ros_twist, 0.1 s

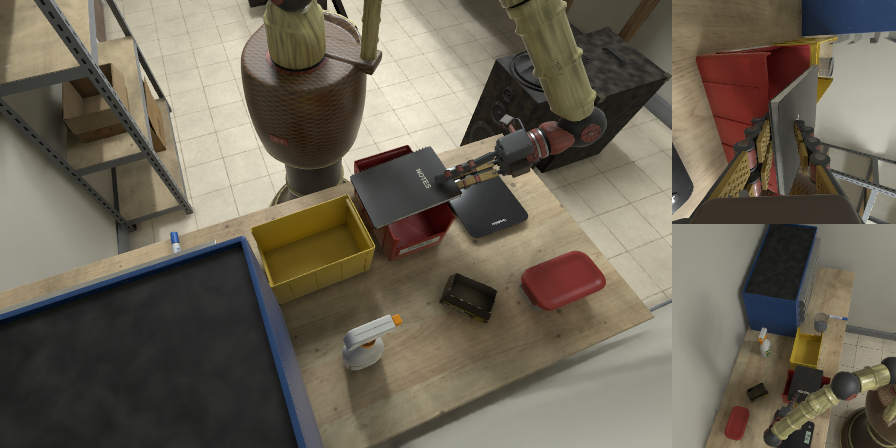R 285 511 150, 49 -74 -46, 32 -34 88, 24. Camera 830 490 807, -45 -21 -87, -41 91 -1

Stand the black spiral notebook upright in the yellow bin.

twist: {linear: {x: 0.018, y: -0.018, z: 0.114}, angular: {x: 0.00, y: 0.00, z: 0.00}}
gripper: {position: 0.000}
